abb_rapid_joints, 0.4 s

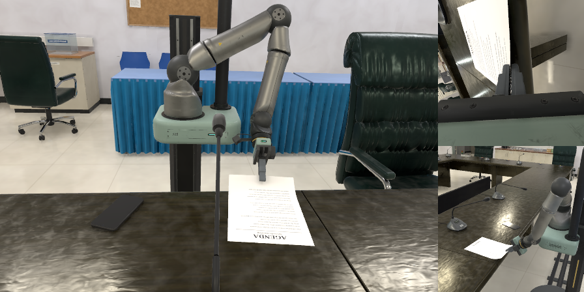R joints -97 55 -25 138 68 -33 113, 305 270 777, 77 -6 -63, -63 5 -77, 2. Torso joints 520. Camera 1160 68 1239, -92 6 -38, 5 100 4
MoveAbsJ [-97.3,55.5,-24.9,138.3,68.0,-32.9,112.8], vmax, fine, tool0;
g_MoveTo 1.6;
Set_torso [519.6];

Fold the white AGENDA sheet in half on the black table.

MoveAbsJ [-90.6,39.4,-33.5,139.4,62.4,-11.8,97.9], vmax, fine, tool0;
g_MoveTo 0.0;
